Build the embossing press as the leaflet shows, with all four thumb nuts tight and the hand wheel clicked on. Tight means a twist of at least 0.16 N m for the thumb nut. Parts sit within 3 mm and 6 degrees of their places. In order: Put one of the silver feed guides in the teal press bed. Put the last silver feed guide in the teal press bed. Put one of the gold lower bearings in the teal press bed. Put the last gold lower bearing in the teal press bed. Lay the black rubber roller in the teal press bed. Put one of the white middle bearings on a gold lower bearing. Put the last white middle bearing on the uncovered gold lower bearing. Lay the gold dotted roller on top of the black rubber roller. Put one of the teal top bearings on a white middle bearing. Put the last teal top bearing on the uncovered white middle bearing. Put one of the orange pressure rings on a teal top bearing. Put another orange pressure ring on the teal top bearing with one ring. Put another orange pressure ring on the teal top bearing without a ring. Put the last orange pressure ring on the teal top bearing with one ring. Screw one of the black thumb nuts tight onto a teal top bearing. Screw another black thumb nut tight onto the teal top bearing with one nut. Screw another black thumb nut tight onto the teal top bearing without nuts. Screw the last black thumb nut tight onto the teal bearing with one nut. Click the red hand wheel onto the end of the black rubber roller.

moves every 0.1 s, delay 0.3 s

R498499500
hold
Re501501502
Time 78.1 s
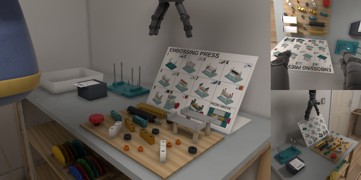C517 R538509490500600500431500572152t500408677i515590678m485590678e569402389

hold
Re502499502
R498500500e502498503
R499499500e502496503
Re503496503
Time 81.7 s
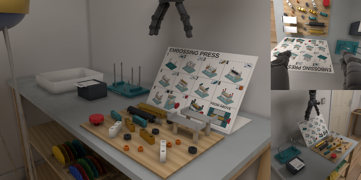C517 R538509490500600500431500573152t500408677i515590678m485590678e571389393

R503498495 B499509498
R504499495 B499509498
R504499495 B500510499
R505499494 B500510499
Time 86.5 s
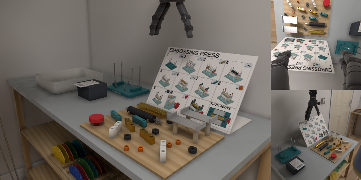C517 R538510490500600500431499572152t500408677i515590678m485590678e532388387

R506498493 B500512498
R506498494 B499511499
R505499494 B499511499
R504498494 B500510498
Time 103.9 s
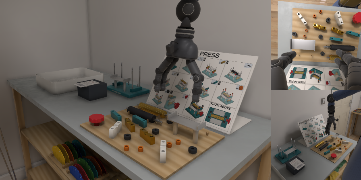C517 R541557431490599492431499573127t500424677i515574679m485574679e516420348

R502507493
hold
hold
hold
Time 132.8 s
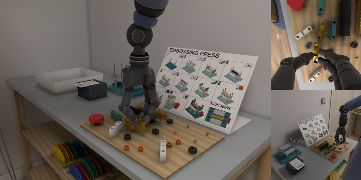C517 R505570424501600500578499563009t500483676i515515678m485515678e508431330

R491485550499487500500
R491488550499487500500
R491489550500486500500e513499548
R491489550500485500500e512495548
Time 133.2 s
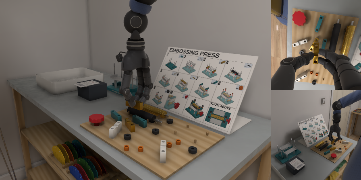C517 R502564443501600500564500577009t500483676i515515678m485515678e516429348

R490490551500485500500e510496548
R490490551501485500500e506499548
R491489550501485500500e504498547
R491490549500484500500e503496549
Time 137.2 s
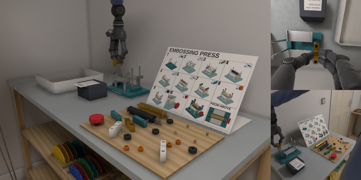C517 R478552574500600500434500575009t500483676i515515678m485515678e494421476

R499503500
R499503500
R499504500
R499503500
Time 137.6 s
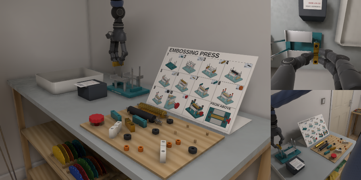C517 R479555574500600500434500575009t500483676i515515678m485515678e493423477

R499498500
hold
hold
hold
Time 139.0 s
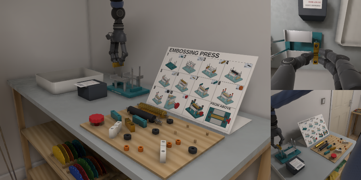C517 R479555574500600500434500575009t500483676i515515678m485515677e493424477

hold
R499499499
hold
R499499500
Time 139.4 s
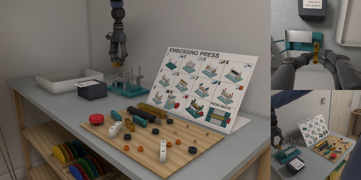C517 R478555574500600500434500575009t500483676i515515678m485515677e493424476

hold
Ri500476488m500478490
hold
hold
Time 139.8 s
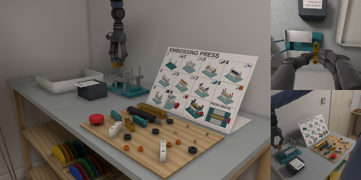C517 R479555574500600500434500575009t500483676i515515678m485515677e493424476

hold
R498500500
hold
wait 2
R499502500
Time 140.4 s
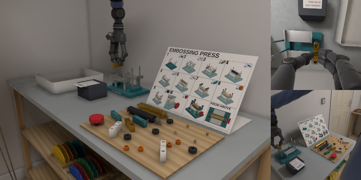C517 R478555574500600500434500575009t500483676i515515678m485515677e493424476

R499504500
R499498500
hold
hold
hold
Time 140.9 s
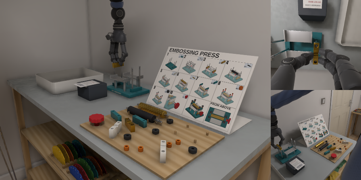C517 R479555574500600500434500575009t500483676i515515678m485515677e493424476

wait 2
R498499500
R498499501
R497499501
R497499500
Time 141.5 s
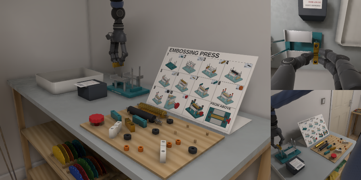C517 R479555574500600500434500575009t500483676i515515678m485515677e493424476

R499498499
R499498499
R499499499
R500500500
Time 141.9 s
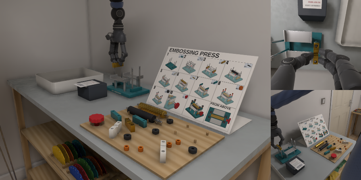C517 R478556574500600500434500575009t500483676i515515678m485515677e493424476

hold
R500500501
R499500501
hold
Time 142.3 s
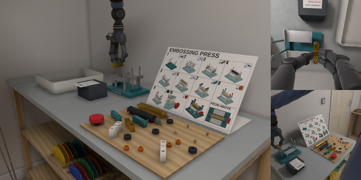C517 R479556574500600500434500575009t500483676i515515678m485515677e493424476

R498499501
R498500500
hold
hold
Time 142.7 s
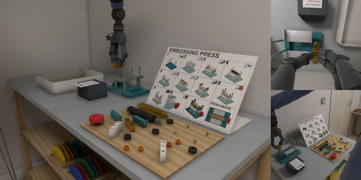C517 R479556574500600500434500575009t500483676i515515678m485515677e493425477

hold
R498499500
R498501500
R498502500
hold
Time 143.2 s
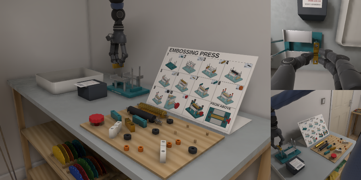C517 R478557574500600500434500575009t500483676i515515678m485515677e493425477

hold
hold
R499512499
R499526500
R499533500
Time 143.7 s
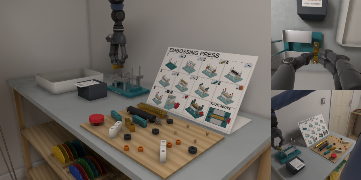C517 R478558574500600500434500575009t500483676i515515678m485515677e493426477

R499531500
R499526500
R498518500e493513505
R498508500
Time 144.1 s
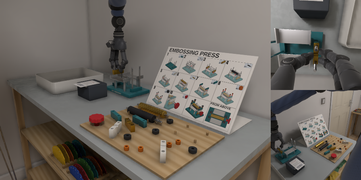C517 R479570574500600499434500575009t500483676i515515678m485515677e490435479

hold
R499499499
hold
hold
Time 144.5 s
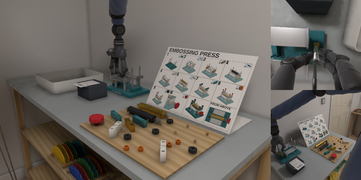C517 R478577574500600500434500575009t500483676i515515678m485515677e489438480

hold
Rt500514494i500487495m500488496
Rt500501500i500499500m500499500
Rt500499500i500501500m500501500
Rt500498500i500502500m500503500
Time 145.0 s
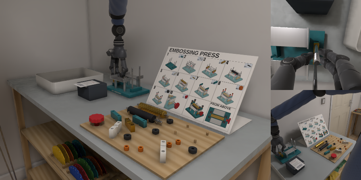C517 R479577574500600500434500575010t500483676i515515678m485516678e489438479

Rt500497499i500503499m500503499
hold
hold
Rt500499500i500503500m500502500
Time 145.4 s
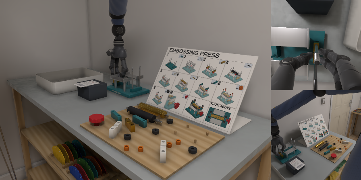C517 R479577574500600500434500575016t500480676i515518678m485518678e489438479

R498489500m500502501
R498470500t500499501
R499454500
R499446500e507467496
R499454499500496500500e505469498
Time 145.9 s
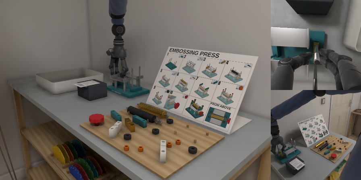C517 R478574574500600500434500575021t500478676i515521678m485521678e491435478

R499468498499488500500
R500481494499483501500
R501486490500482500500
R502489483500482500500
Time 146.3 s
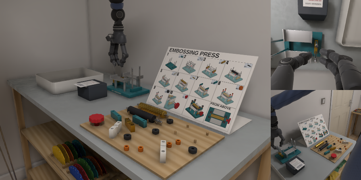C517 R478552573501600500428500569022t500477677i515521678m485521678e494421476

R502490478499482500500
R502493473499482500500
R503495469500481501500e513487479
R504499464500481501500e514488476
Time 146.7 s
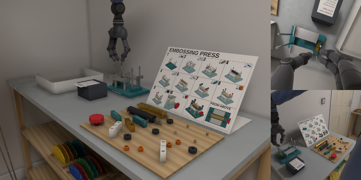C517 R480548566501600500411501546022t500477677i515521678m485521678e498414470

R505501460500482500500
R505502459500482500500
R504502463499482501500
R504503466499482500500
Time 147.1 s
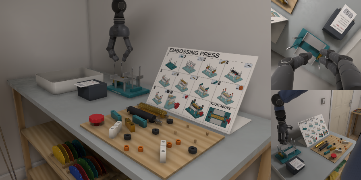C517 R482547553501600500402500522022t500477677i515521678m485521678e505408458

R504503468500482500500e509493479
R504503467500482500500e509493478
R503503466499482500500e509494477
R503503466499482501500e508494477
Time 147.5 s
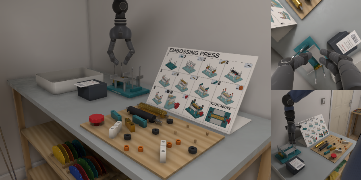C517 R484549536501600501400501494022t500477677i515521678m485521678e510404447

R504502467500482501500e509498474
R504503467500482500500e512509467
R503503466500481500500e514522460
R503504466499481500500e513522459
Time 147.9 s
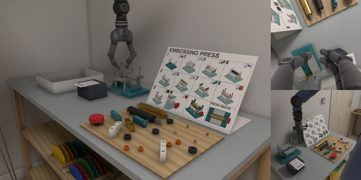C517 R487551521500600500406500466022t500477677i515521678m485521678e514401436

R505503466499482500500e508508468
R503504466500482500500e507506467
R503502468500482500500e507514463
R503503467499482500500
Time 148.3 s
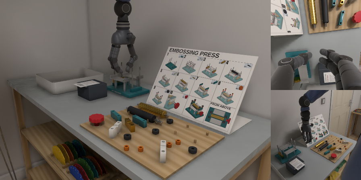C517 R489553506500600501420500440022t500477677i515521678m485521678e519407419

R504503466500482500500e504505466
R504502467500482500500e504512460
R503503466500482500500e502514462
R504504466500482500500
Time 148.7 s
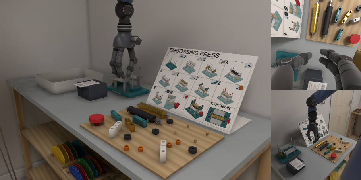C517 R491555491500600500440500420022t500477677i515521678m485521678e522410403

R504502467500482500500
R503503466499482500500e499513460
R503504463499482500500e498517456
R505505460500482500500e496506457
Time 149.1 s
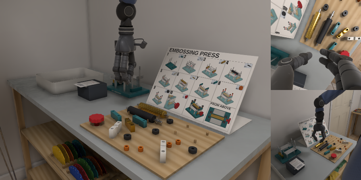C517 R494557474500600501468501405022t500477677i515521678m485521678e523412387

R505506461500482500500e495505458
R504508463500482500500
R503509467500481500500e491516459
R503510472500481500500
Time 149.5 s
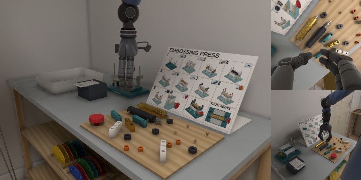C517 R497559457500600500496500400022t500477677i515521678m485521678e521417368

R502512476500482500500
R502512483500482499500
R500514488500482499500e496512486
R500517492500484500500e495520489
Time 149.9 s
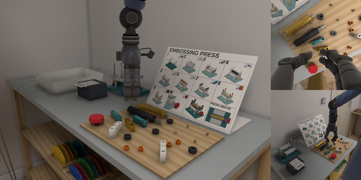C517 R498564445499600500522501402022t500477677i515521678m485521678e518421354

R500521495500488500500
R499517498500492500500
R498507500
hold
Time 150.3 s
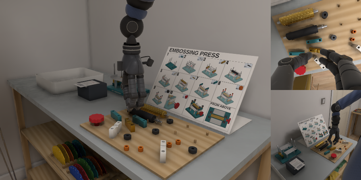C517 R500573439499600500548500412022t500477677i515521678m485521678e517428351

R498498500
hold
Rt500492500i500508501m500508500
R499501501500500499500t500483500i500517501m500517500
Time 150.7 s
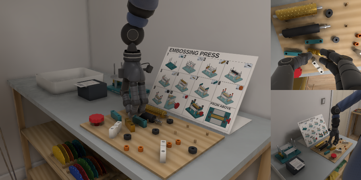C517 R499575439499600500551500414022t500477677i515521678m485521678e517429351

R499503501t500477500i500524500m500524500
R498505500t500481500i500520500m500520500
R498507500
R498510500
